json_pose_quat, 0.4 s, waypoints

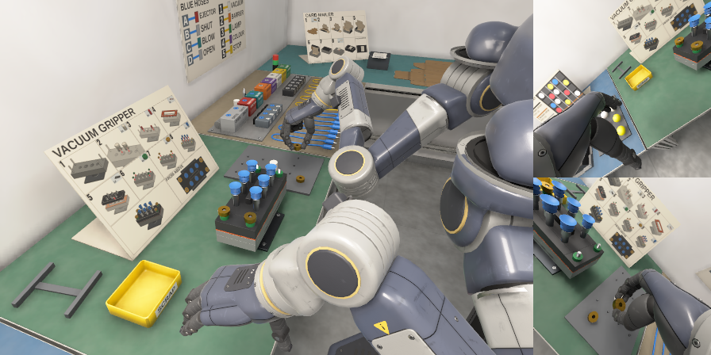R 463 -243 933, 1 0 -100, 95 32 1, 17, tips 15 29 124, 23 61 125, 6 63 125, -10 42 56, -22 42 51. L 335 357 999, 0 0 -100, -100 0 0, 96, tips 15 12 123, 21 -106 124, 4 -106 125, -13 -107 122, -28 -104 102. Base. Camera 210 572 1411, 32 -75 -57, -92 -40 0
{"right": {"position": [0.463, -0.243, 0.933], "rotation": [0.003, 0.582, 0.814, 0.002], "gripper": 0.017, "thumb": [0.015, 0.029, 0.124], "index": [0.023, 0.061, 0.125], "middle": [0.006, 0.063, 0.125], "ring": [-0.010, 0.042, 0.056], "little": [-0.022, 0.042, 0.051]}, "left": {"position": [0.335, 0.357, 0.999], "rotation": [0.002, 0.707, -0.707, 0.000], "gripper": 0.096, "thumb": [0.015, 0.012, 0.123], "index": [0.021, -0.106, 0.124], "middle": [0.004, -0.106, 0.125], "ring": [-0.013, -0.107, 0.122], "little": [-0.028, -0.104, 0.102]}, "base": [0.000, 0.000, 0.000]}

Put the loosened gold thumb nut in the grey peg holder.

{"right": {"position": [0.453, -0.267, 0.890], "rotation": [0.000, 0.628, 0.778, -0.001], "gripper": 0.003, "thumb": [0.014, 0.048, 0.118], "index": [0.022, 0.052, 0.122], "middle": [0.005, 0.052, 0.121], "ring": [-0.010, 0.043, 0.056], "little": [-0.021, 0.041, 0.052]}}
